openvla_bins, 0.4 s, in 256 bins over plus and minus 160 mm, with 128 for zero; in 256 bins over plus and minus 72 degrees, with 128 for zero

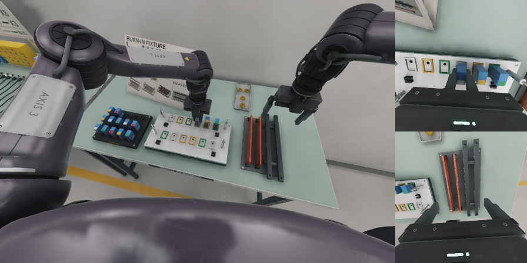R 302 -49 509, 0 54 84, 97 20 -12, 110. L 1 -61 672, 1 53 85, 97 20 -13, 19. Base. Camera 604, 0 -54 -84

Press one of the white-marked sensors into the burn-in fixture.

128 128 128 128 128 128 255 128 130 132 129 128 128 0 128 128 128
